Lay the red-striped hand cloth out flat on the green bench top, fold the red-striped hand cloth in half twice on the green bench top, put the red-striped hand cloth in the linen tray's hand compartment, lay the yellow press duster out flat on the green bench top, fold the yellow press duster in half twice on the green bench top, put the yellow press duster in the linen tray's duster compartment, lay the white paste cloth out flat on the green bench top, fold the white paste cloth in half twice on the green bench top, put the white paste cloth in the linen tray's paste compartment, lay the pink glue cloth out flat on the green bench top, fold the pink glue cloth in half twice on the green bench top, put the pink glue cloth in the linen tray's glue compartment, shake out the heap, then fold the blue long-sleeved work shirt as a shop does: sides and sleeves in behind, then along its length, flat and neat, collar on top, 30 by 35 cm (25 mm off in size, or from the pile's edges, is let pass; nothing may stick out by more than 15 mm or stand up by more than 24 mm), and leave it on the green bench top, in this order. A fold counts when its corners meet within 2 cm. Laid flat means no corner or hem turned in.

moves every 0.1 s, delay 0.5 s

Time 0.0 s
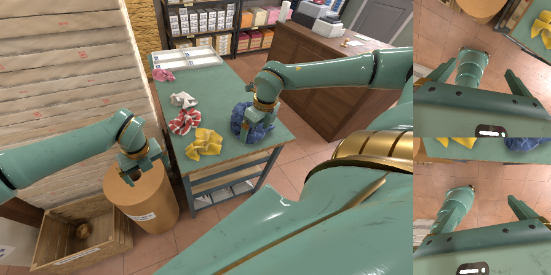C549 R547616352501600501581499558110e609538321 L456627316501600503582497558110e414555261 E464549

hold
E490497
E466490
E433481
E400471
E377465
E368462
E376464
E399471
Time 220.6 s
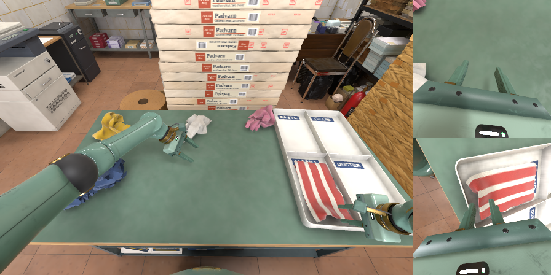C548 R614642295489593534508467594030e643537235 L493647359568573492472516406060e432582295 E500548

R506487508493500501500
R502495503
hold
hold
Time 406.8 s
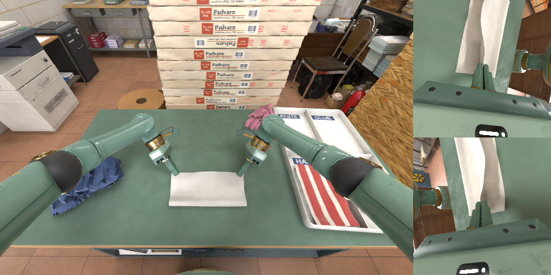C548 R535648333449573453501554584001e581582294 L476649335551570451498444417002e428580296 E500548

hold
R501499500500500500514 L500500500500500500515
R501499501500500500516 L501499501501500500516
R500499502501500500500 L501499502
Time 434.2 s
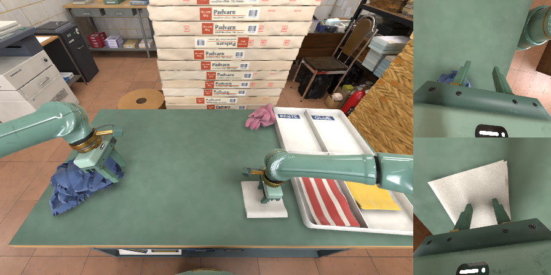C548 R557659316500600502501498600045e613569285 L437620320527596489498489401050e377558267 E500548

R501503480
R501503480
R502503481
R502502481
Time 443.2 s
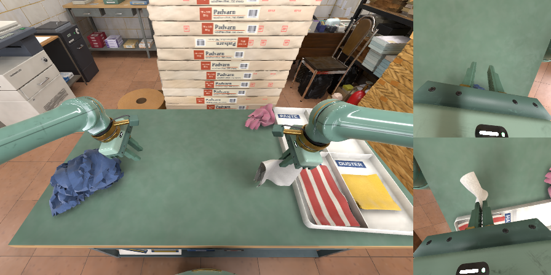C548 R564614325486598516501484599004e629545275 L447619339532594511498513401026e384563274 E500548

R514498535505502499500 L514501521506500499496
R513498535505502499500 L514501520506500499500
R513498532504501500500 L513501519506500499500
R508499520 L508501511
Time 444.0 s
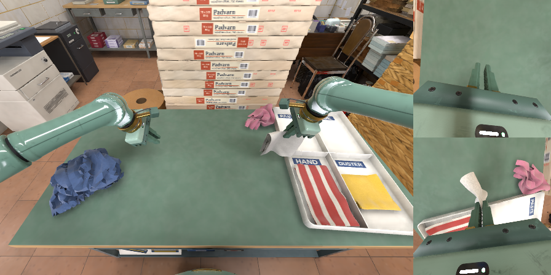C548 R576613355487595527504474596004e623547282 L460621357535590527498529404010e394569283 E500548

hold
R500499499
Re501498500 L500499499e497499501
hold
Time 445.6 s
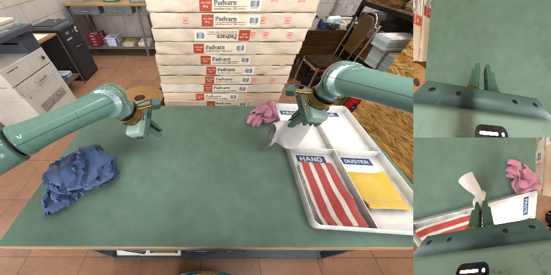C548 R578604358486595529504472596004e623542282 L462612357535589530498532405010e394565284 E500548

Re503512502 Le496511506
R500499500e503514502 Le496512506
Re503514502 Le496512506
Re503513502 Le497511506
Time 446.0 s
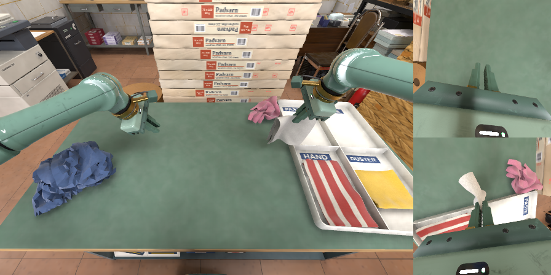C548 R578595355486595529504471596004e625539279 L462603354535589530498532405010e392562284 E500548

Re502512503 L500499499e497511506
Re502512503 Le497510506
Re502513503 Le497510507
Re502514503 Le497511507
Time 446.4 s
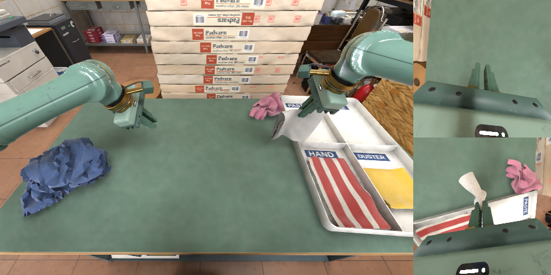C548 R578587352486595529504471596004e626536277 L462595351535589530498532405010e391558283 E500548

Re502514503 Le498512507
Re502512503 Le498510507
Re501512504 Le498510507
Re501513504 Le498510507
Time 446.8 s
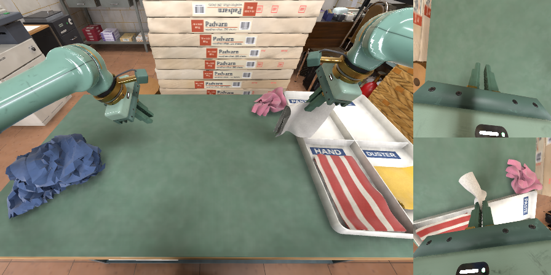C548 R578577348486595529504471596004e628533274 L462585347535589530498532405010e389554282 E500548

R500500500e501512504 Le498510507
Re501512504 L500500500e498510508
Re501514505 Le498511508
Re500512505 Le499510507
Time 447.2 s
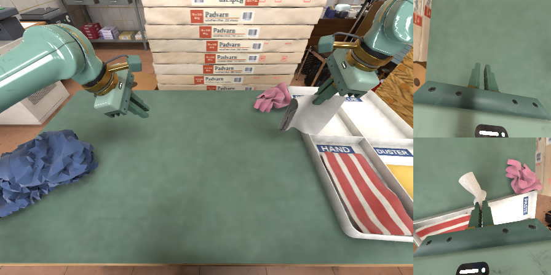C548 R578569344486595529504471596004e628529272 L462577344535589530498532405010e389549281 E500548

R499500499e500509504 L501500499e499507506
R499500499
Re500506502 Le499505503
hold
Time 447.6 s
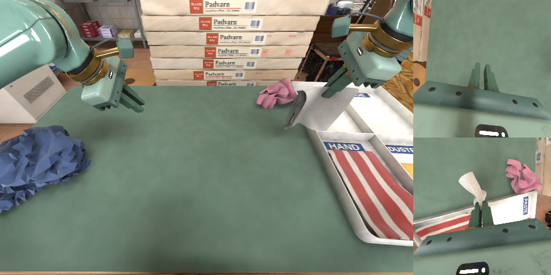C548 R578560340486595529504471596004e629526269 L462569339535589530498532405010e388545280 E500548

Re500505502 L500502500e500505503
R500500500
hold
hold
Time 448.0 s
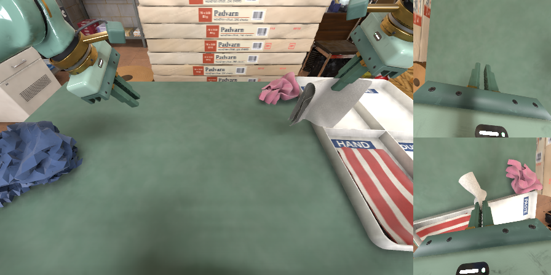C548 R578554336487595529504472596004e629523267 L462562336535589530498532405010e388541279 E500548

hold
R500500499
hold
hold
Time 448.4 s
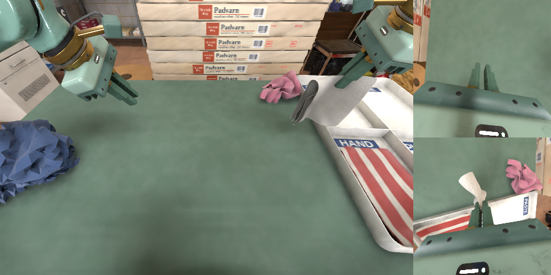C548 R578552335487595529504472596004e629522267 L462560335535589530498532405010e388540279 E500548

hold
hold
R511500506502500500500
R521499513504501500500
R526500515505501499500
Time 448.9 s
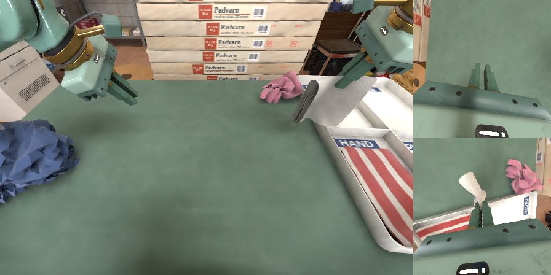C548 R578552335486595529504472596004e629522267 L462560335535589530498532405010e388540279 E500548

R526500516505501499500
R525499516505501500500
R526500516505501500500
R526500515506500499500
R525500515506500499500
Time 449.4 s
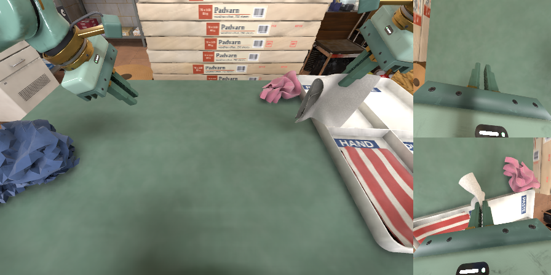C548 R583552338487594531504469595004e630524266 L462560335535589530498532405010e388540279 E500548

R525500515505501500500
R525499515505501500500
R522500518505501499500
R518501522505501499500
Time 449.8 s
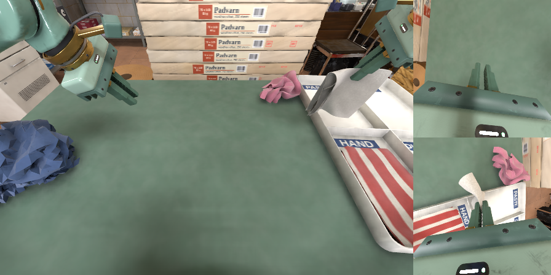C548 R593552345487592538505463593004e631526265 L462560335535589530498532405010e388540279 E500548

R515502524505501499500
R514502524505500500500
R514501524506500500500
R514502524506501499500 L500499499
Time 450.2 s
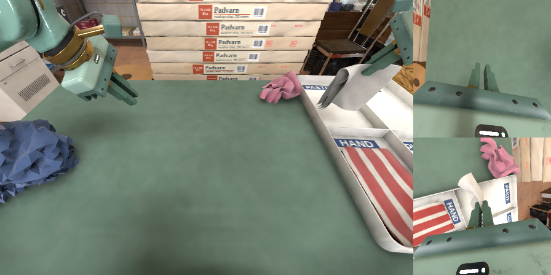C548 R604552352488589544506456590004e632529264 L462560335535589530498532405010e388540279 E500548

R514502524506501499500
R513502524505501500500
R508506523505501500500
R502511522504500499500e490502512
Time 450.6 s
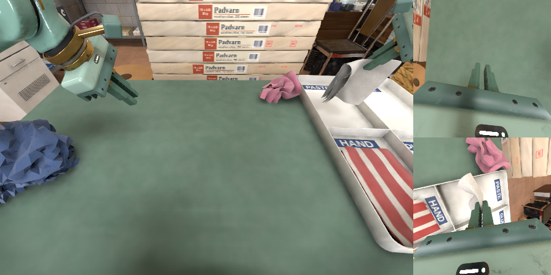C548 R612553363488585551506450586004e629530269 L462560335535589530498532405010e388540279 E500548

R500514523504500499500
R500513524504500500500
R501514524504500500500
R501513523
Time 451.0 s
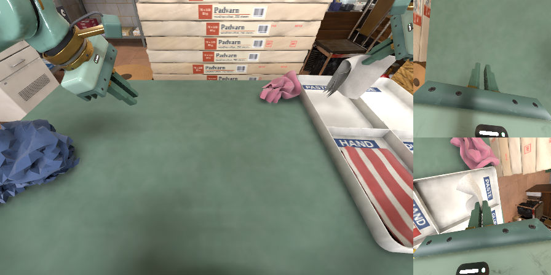C548 R618555373489582557507444582004e624532275 L462560335535589530498532405010e388540279 E500548

R500513513502501499500
R499514503
R500514497501500500500
R499514495
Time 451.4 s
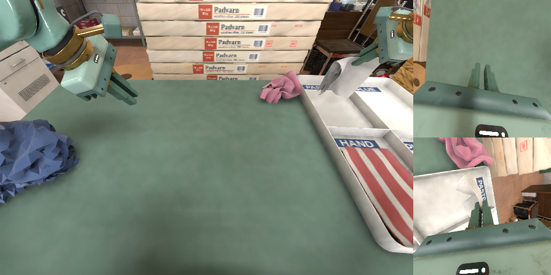C548 R619560382490579560506440580004e620533280 L462560335535589530498532405010e388540279 E500548

R498512492501500500500
R498509489
R500508487501500500500
R499508487
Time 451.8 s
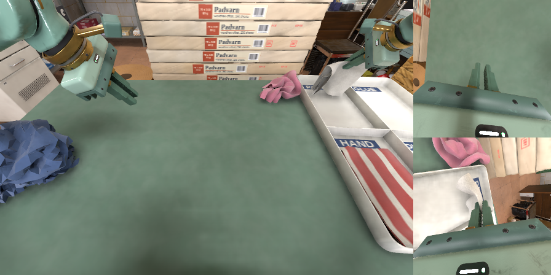C548 R619566388491578562506438578004e616536284 L462560335535589530498532405010e388540278 E500548

R499509488501500500500
R500508488
R500508486
R499509486501500501500
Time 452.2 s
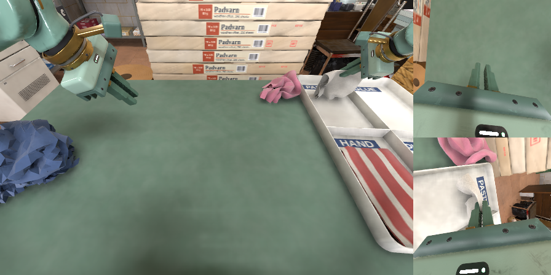C548 R619572385491577563506437578004e621539280 L462560335535589529498532405010e388540279 E500548

R499509486
R499510486
R499510486501499500500
R499511486e509500486
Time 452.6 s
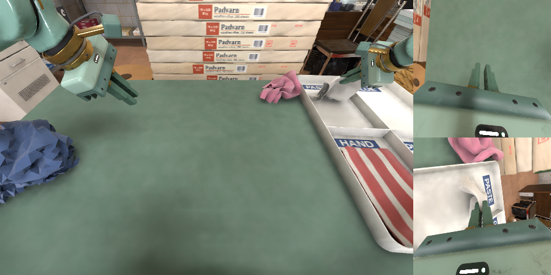C548 R619576379491576564506436577004e627542272 L462560335535589529498532405010e388540279 E500548

R500511485
R499510485501500500500
R499510485
R499511485
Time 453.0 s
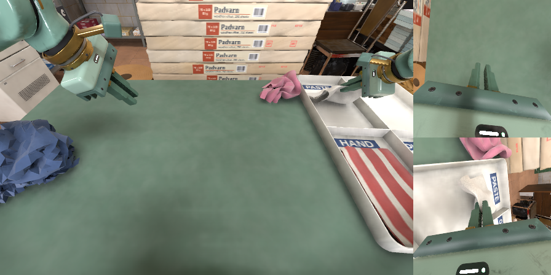C548 R618580374491575565506435576004e630543267 L462560335535589529498532405010e387540279 E500548

R500511486
R500510487501500500500
R500505492
hold
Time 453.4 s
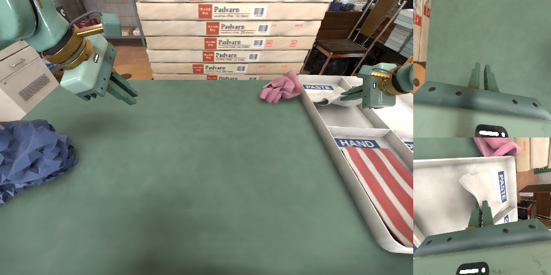C548 R618585367490574566506434575004e635544259 L462560335535589530498532405010e388540279 E500548

R499500499
hold
hold
hold
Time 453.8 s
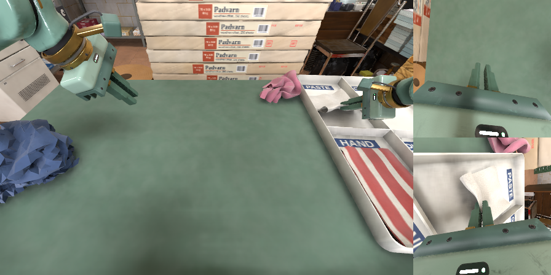C548 R618589362491574567506433574004e637544255 L462560335535589529498532405010e387540279 E500548

hold
hold
R500500498500500500510
R500502496500500500524
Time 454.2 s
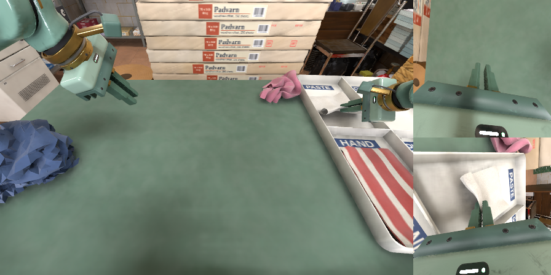C548 R618590361491574567506433574004e637544255 L462560335535589530498532405010e387540279 E500548

R500503495
R500502495500500500504
R499500493
R499498490500500500504
R499497489
R499496489
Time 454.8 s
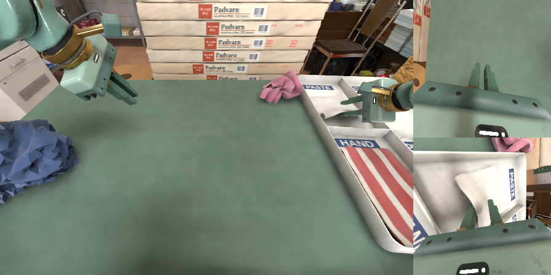C548 R618590361491574567506433574028e637544254 L462560335535589530498532405010e388540279 E500548

R499490491497500501500
R500483494494500501500
R499480495493500500500
R497481496493500500505
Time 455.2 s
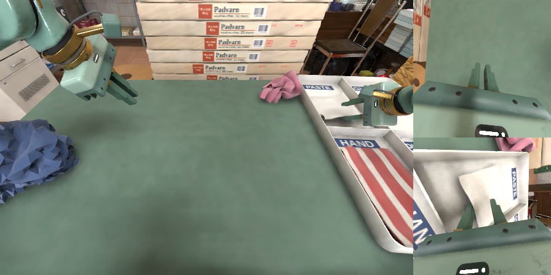C548 R618590357491574567506433574036e639544250 L462560335535589530498532405010e388540279 E500548

R489480503494500500500
R479478511496499500500
R474478514497499500500
R473478513497500500500
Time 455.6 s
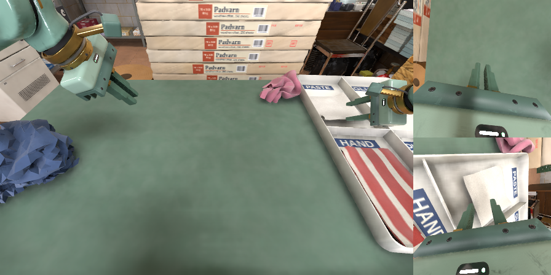C548 R617585354490577563506437578036e639542250 L462560335535589530498532405010e387540279 E500548

R474478512497500500500e487488524
R475478512497499501503
R474478512497499500500
R475481511497500500496
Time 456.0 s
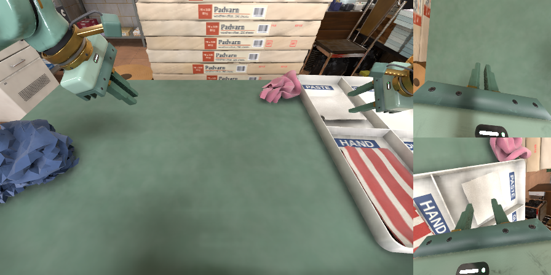C548 R613578356490581557506443582041e637541256 L462560335535589530498532405010e387540279 E500548

R484488506
R495495501
hold
hold
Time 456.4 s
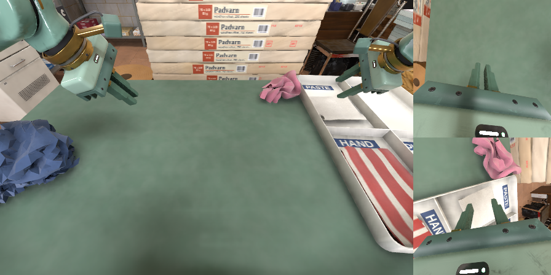C548 R602569361489584554506447584044e631537266 L462560335535589530498532405010e388540279 E500548

hold
hold
hold
hold
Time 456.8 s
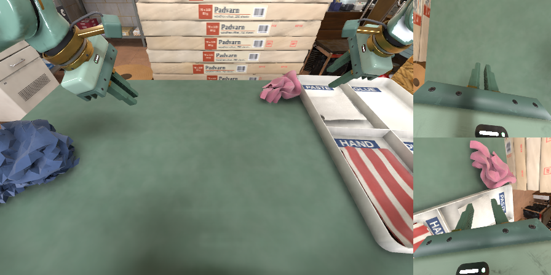C548 R595564364489585551506449586040e627534272 L462560335535589529498532405010e388540279 E500548

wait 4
R495500500501507503500
R490501501501513505500
R487501502501516506500
R486501503501516507500
R487502503501516507500
R487502503501517507500
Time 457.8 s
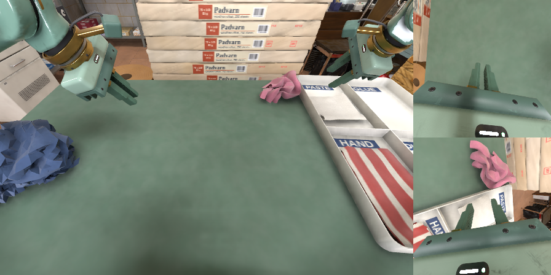C548 R595564364489585551507449586040e627534272 L462560335535589530498532405010e388540279 E500548

R487501503501517507500
R486501502501516506500
R486502502500516506500
R486502502500516507504
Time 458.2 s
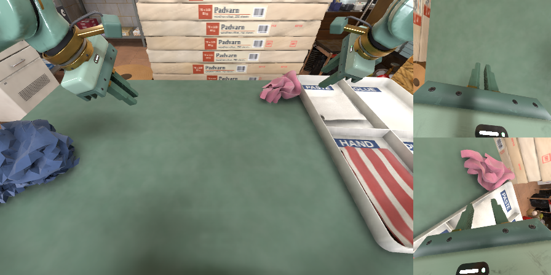C548 R589565366494583555534450579040e626534274 L462560335535589530498532405010e388540279 E500548

R487501502501516507500
R487501501501516506497e492494508
R487501501501516506500
R487501502501516507500
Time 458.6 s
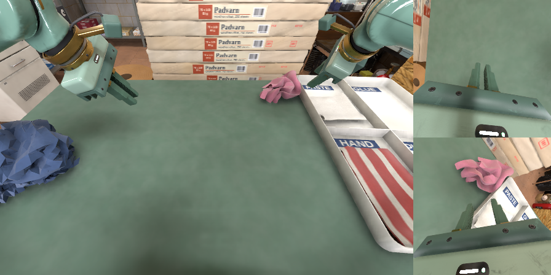C548 R583566367499582557555453569040e624533276 L462560335535589530498532405010e388540279 E500548

R487501502501516507500
R488502501501517507500
R487503501501517506500
R487503502501516506504
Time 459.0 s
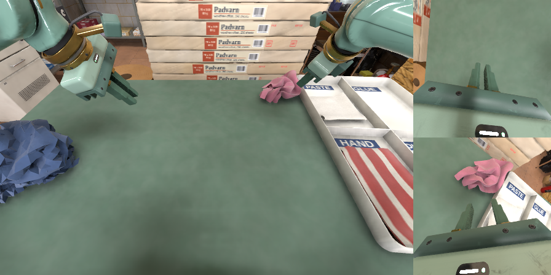C548 R578566368505582557574459553041e620531280 L462559334535589530498532405010e387540279 E500548

R487506504501516507500
R488509507500516507497
R488510508500516507500
R487510509501516506500
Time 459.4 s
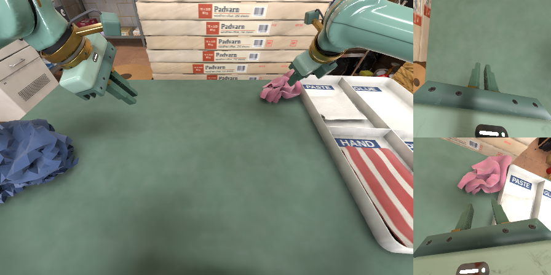C548 R572567369511582556589467532041e616530283 L462559334535589530498532405010e388540279 E500548

R487511508501516506500
R487511508501516507500
R488511508501516507500
R488510508501516506500
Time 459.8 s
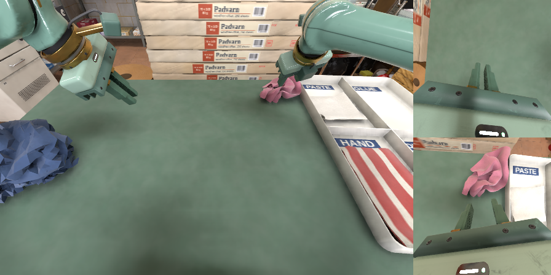C548 R566571372516583553597477507041e607529289 L462559334535589530498532405010e388540278 E500548

R488511509501516506500
R488511509501516507500
R489512508501516507500
R489510507502515506500
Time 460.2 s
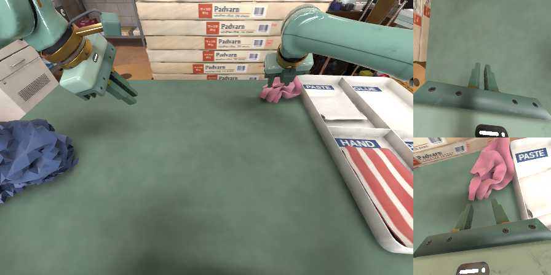C548 R562575376520584550598485486041e601530293 L462559334535589530498532405010e388540279 E500548

R493506504501510503500
R497501501
hold
hold
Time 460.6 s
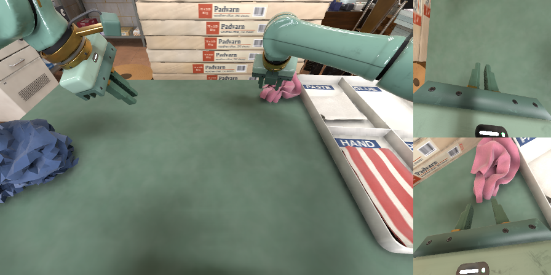C548 R556581381523586544591496460041e589533299 L462559334535589530498532405010e388540278 E500548

hold
R503505504500500500505e498500500
R505511508500500500504
R505514510
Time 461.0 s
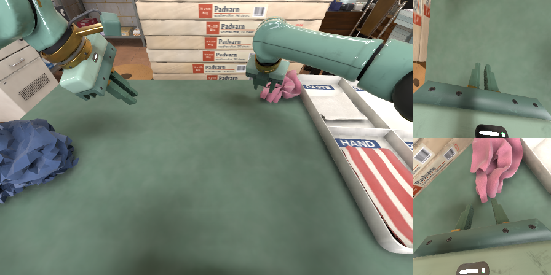C548 R554582382525587543587499451041e586534300 L462559334535589530498532405010e388540278 E500548

R505514509
R504513507
R503513505
R501513504
R501512503
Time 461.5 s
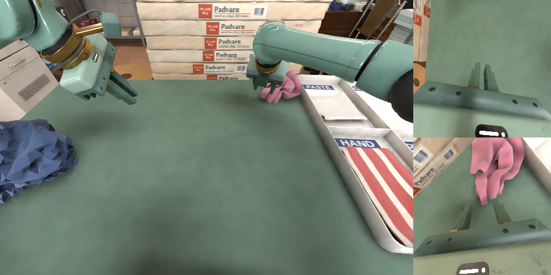C548 R555585384525587543587499451046e584534300 L462559334535589530498532405010e388540279 E500548

R501507502
hold
hold
R500499499501500500491
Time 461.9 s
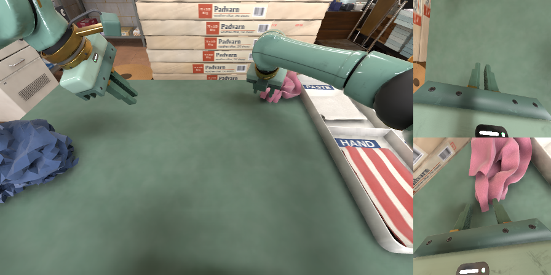C548 R557591387525587543587499452045e582538301 L462559334535589530498532405010e388540279 E500548

hold
hold
hold
hold
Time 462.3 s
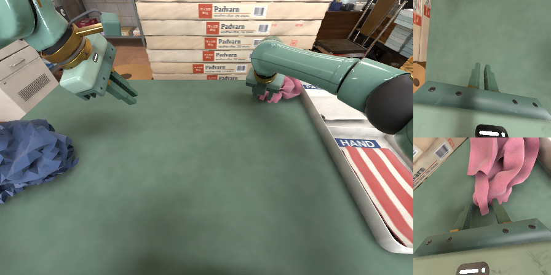C548 R557594388525587543588499452045e581540301 L462559334535589530498532405010e388540279 E500548

hold
hold
hold
R500499500500500500491
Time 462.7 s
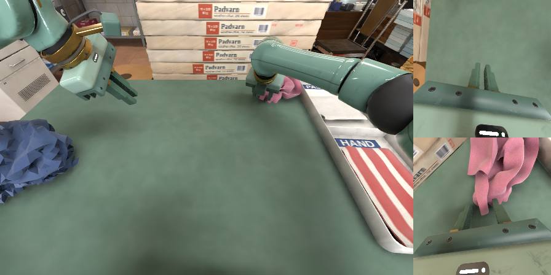C548 R557594388525586544588499452045e581540301 L462559334535589530498532405010e388540279 E500548

hold
hold
hold
R500500499500500500490
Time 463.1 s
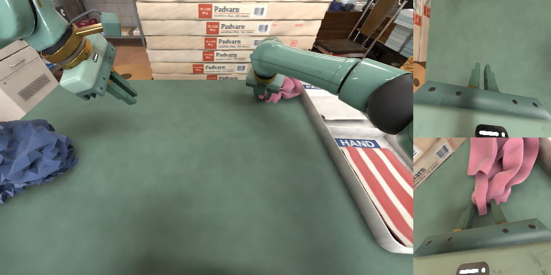C548 R557594388525586544588499452036e581540301 L462559334535589530498532405010e388540279 E500548

hold
R500499499
hold
R500499499500500500491
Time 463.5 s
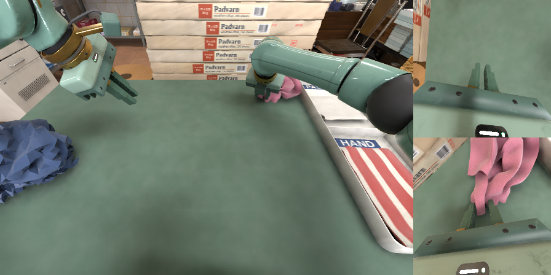C548 R557594388525586544587499452027e581540301 L462559334535589530498532405010e388540279 E500548

hold
hold
hold
R500499500500500500495
hold
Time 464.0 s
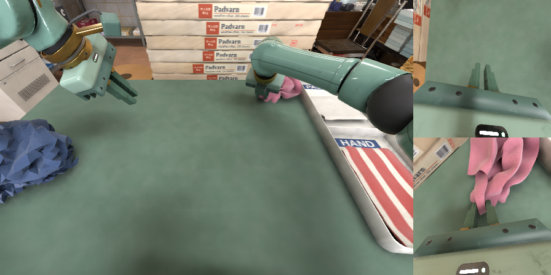C548 R557594388525587543588499452007e581540301 L462559334535589530498532405010e388540279 E500548

hold
hold
hold
hold
R496488494
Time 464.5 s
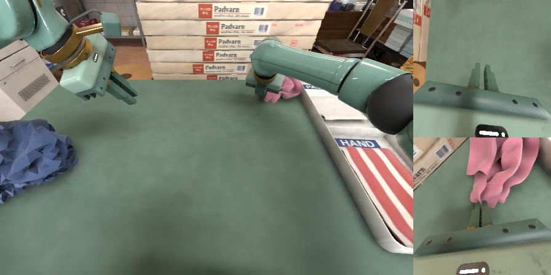C548 R557594388525587543587499452002e581540301 L462559334535589530498532405010e388540279 E500548

R491476489
R489470486
R489472486
R489473487
R489472487
R487467485499496501500e503478496
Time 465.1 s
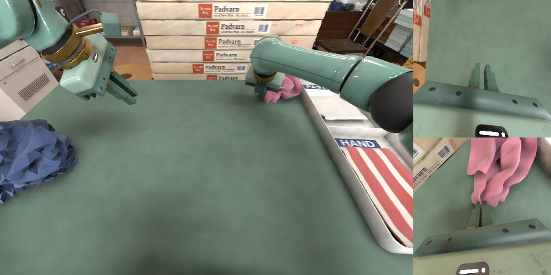C548 R556591387525586544588499452002e581539301 L462559334535589529498532405010e388540278 E500548

R485463483498493501500
R484461482498492500500
R483463482498492500500
R482462482498492500500
